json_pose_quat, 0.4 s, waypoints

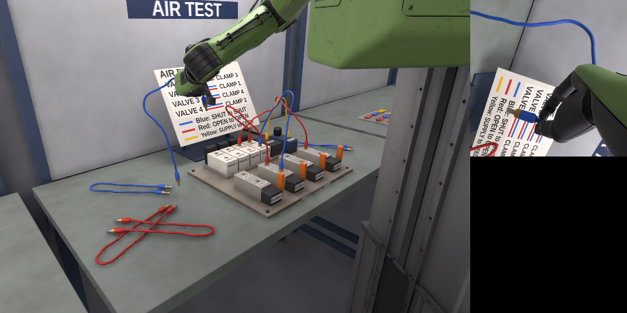R 250 -544 1168, -50 -79 -36, 87 -45 -20, 0, tips 20 37 125, 21 57 126, 6 33 91, -10 43 112. Base. Camera 304 396 1361, -15 -91 -39, -99 16 0
{"arm": {"position": [0.250, -0.544, 1.168], "rotation": [0.219, 0.672, 0.476, -0.523], "gripper": 0.000, "thumb": [0.020, 0.037, 0.125], "index": [0.021, 0.057, 0.126], "middle": [0.006, 0.033, 0.091], "ring": [-0.010, 0.043, 0.112]}, "base": [0.000, 0.000, 0.000]}

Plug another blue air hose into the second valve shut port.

{"arm": {"position": [0.227, -0.553, 1.149], "rotation": [0.210, 0.692, 0.454, -0.521], "thumb": [0.019, 0.040, 0.124], "index": [0.021, 0.055, 0.125], "ring": [-0.010, 0.042, 0.111]}}
